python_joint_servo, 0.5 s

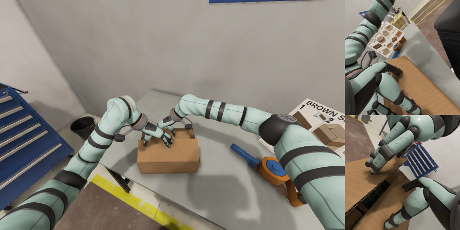R joints 86 34 -74 78 123 -62 -22, 517 38 124, 1 2 -100, -2 100 2, 81, tips 13 -9 104, 18 88 105, 4 86 104. L joints 50 27 -19 110 117 -124 17, 428 62 167, -1 0 -100, -1 100 0, 81, tips 13 11 103, 18 -88 105, 6 -91 105. Torso joints 234. Base. Head 0 33. Camera 151 -1 567, 76 0 -65, 0 -100 0
right.servo_j([1.495, 0.593, -1.285, 1.362, 2.153, -1.075, -0.387])
right.gripper.move(0.081)
right.move_thumb(0.013, -0.009, 0.104)
right.move_index(0.018, 0.088, 0.105)
right.move_middle(0.004, 0.086, 0.104)
left.servo_j([0.866, 0.464, -0.336, 1.924, 2.041, -2.162, 0.298])
left.gripper.move(0.081)
left.move_thumb(0.013, 0.011, 0.103)
left.move_index(0.018, -0.088, 0.105)
left.move_middle(0.006, -0.091, 0.105)
torso.move(0.234)
base.move(0.000, 0.000, 0.000)
head.move(0.000, 0.574)

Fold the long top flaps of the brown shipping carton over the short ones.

right.servo_j([1.495, 0.575, -1.299, 1.336, 2.154, -1.090, -0.388])
right.move_thumb(0.013, -0.009, 0.103)
right.move_middle(0.004, 0.089, 0.106)
left.servo_j([0.776, 0.389, -0.317, 1.867, 1.914, -2.162, 0.174])
left.move_thumb(0.013, 0.011, 0.104)
left.move_index(0.018, -0.090, 0.104)
left.move_middle(0.001, -0.088, 0.105)
torso.move(0.233)
head.move(0.002, 0.574)
